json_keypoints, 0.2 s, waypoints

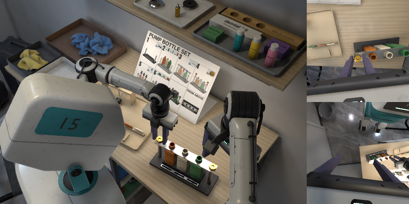R 395 -194 470, 0 0 -100, 0 100 0, 128. L 441 175 149, 0 0 -100, 43 -90 0, 35. Base. Camera 16 -464 1226, 35 57 -74, 84 -54 -1
{"right": {"points": [395.2, -194.4, 589.9, 395.3, -268.3, 469.9, 395.5, -120.3, 470.0]}, "left": {"points": [441.6, 175.4, 268.7, 453.1, 150.3, 148.7, 429.2, 200.0, 148.7]}, "base": [0.0, 0.0, 0.000]}

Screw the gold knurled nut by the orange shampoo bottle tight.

{"right": {"points": [395.1, -195.0, 589.9, 394.9, -268.9, 469.9, 395.2, -120.9, 470.0]}, "left": {"points": [441.2, 174.7, 267.9, 463.0, 158.4, 147.8, 419.5, 192.1, 148.0]}, "base": [-0.7, -0.1, 0.000]}
